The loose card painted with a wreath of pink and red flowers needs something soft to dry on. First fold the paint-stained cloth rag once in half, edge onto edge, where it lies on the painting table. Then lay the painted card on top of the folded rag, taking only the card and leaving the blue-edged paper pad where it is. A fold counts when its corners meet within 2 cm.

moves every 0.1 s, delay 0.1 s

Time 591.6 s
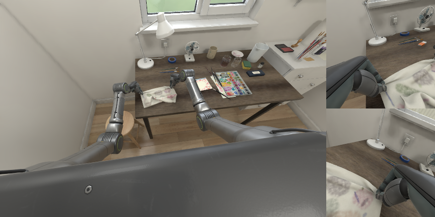C559 R515680412480598494474500597000t517548648i520558649m507552580r488548572l475548565e558636310 L452680395540591507520499402000t519455649i520440649m507448581r489452573l475453566e431644281

Rm500500497r500501497l500501497 Lm500500496r500499497
Rm500501497r499501497 Lr499499497l500500497
Lm500499498r499499497l500499498
Rm500501499l500501499 Lm500499498
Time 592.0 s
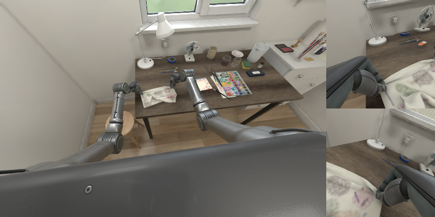C559 R515680412480598494474500597000t517548648i520558649m507553575r488549568l474549561e558636310 L452680395540591507520499402000t519455649i520440649m507448576r488451569l475453563e431644281

R501500499t505532485i506469483m500500501r500501500l500500501 L500502499m500498498r500499498l500499499
R501496499t502509495i501493495m500499506r500499505l501498503 L500500499r500498498l500499499
R501492499t501484500i498519501m500498509l501499505 L500496499l500499499
R500487499t501477501i498526502m500500507r500499509l501498508 L500493499
R500484498i498525501m500500504 L500489499l500499500
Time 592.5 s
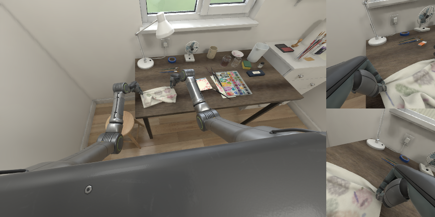C559 R516679412480598494474501597000t517546646i520562648m507552581r488548571l475548564e559636309 L452680395540591507520498402000t519455649i520440649m507446574r488449567l474451561e431644280

R500484498m500500503r500500505l500499504 L500485498t503462483i507533482l500499499
R500487499m500500503l500500502 L500484499t501470488i505526488m500500498r500499498
R500490499m500500503 L500485499t501476491i504521491m500500499
Rm500500502 L500488500r500499500
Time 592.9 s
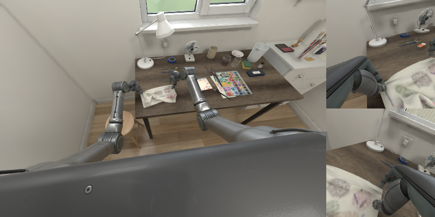C559 R516675411480598494474500597026t518525648i518586649m507552586r488548578l474547571e559636309 L452676394540591507520499402000t519454649i520439650m507446574r488449566l474450560e431643281

L500491499m500500501
L500494499r499500501l501500501
R500498499
hold
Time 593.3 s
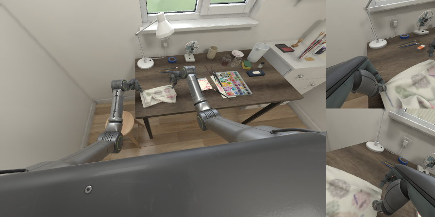C559 R516674411480598494474501597027t518525648i518587649m507551588r488548579l474547571e559636309 L452673394540591507520499402000t519454649i520438650m507446574r488448566l474450560e431643281

hold
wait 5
R501501496t500503499i500499500
R503504494t500504499
R504508492501499500500t501513498i501490499m500500498r500500498l500500498
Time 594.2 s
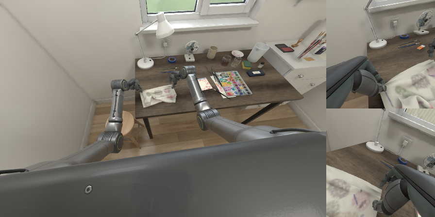C559 R516674411480598494474501597026t518525648i518587649m507551588r488548579l474547571e559636309 L452673394540591507520499402000t519454649i520438650m507446574r487448566l474450560e431643281

R504511493501498500500t500500501i500498500m500500501r500499500l501500500
R502512495t500504499i500495499m500501500r500500499l501500500
R501511497500498500500t499494501i499503501m500501502r500500501
R500511498500499500500
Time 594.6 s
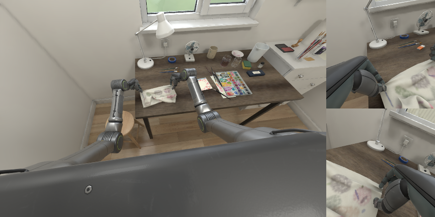C559 R517677409480598494473500596018t518531648i518582649m507551588r488548578l475547571e560638307 L452673394540591507520499402000t519454649i520438650m507446574r487448566l474450560e430643281

R500511498m500500501
hold
R500504498t500503500i500497500
R500504499t500506500i500494500
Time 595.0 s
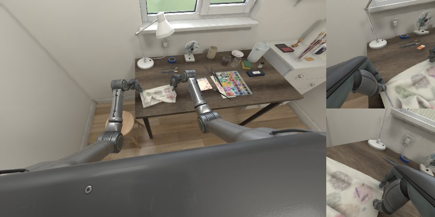C559 R517680409480598494472500596023t518528648i518584650m508552589r488548578l475547571e560638307 L452673395540591507520499402000t519454649i520438650m507446574r487448566l474450560e431643281

R500504501501500500500 L500500500
R499504502t500506500i500493500
R499504503t500507500i500493500
R499505504t500508499i500493499
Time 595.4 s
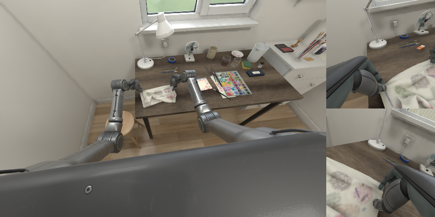C559 R517680410480598495472500596019t518528649i518578650m508552589r488548578l475547571e560638308 L452673395540591507520499402000t519454649i520438650m507446574r487448566l474450560e430643282

R499505504t500510499i501493500
R499505504t500511499i501494500
R499505503i501495500
R499504502497500500500t500510499i501494500
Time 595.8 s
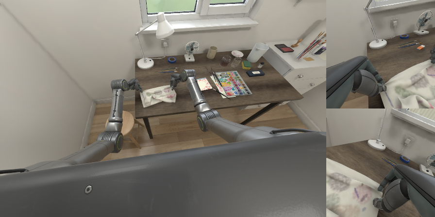C559 R517680412480598494472500596012t518531649i519569650m508552589r488548578l475547571e560637309 L452673395540591507520499402000t519454649i520438650m507446574r487448566l474450560e430643282

R500504501494500499500t499511499i500494500
R500504499494500498500i500494500
R501504497t500508499i501493498
R502503494t500506499
